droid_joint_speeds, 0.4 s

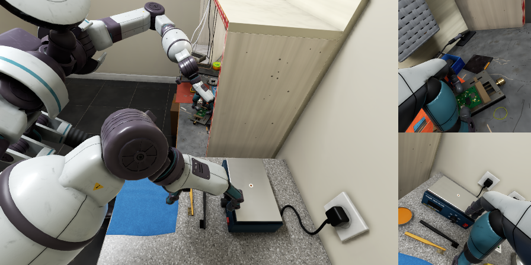R joints 64 81 -5 122 75 -83 32, 633 -457 225, 0 0 -100, 100 0 0, 119, tips 21 -14 152, 30 130 154, 6 130 155. L joints 137 57 -114 123 58 -45 52, 683 143 15, -1 -4 -100, -88 48 -1, 22, tips 24 -28 133, 25 -86 135, 9 -55 80. Torso joints 273. Camera 590 -658 647, 7 71 -70, 100 -3 8

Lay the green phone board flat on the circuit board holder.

[0.00, 0.00, 0.00, 0.00, 0.00, 0.00, 0.00, 0.00, 0.000, 0.000, 0.000, 0.000, 0.000, 0.000, 0.000, 0.000, 0.000, 0.00, 0.00, 0.00, 0.00, 0.00, 0.00, 0.00, 0.81, 0.000, 0.009, 0.002, 0.000, -0.010, 0.002, 0.000, 0.000, 0.000, 0.000]
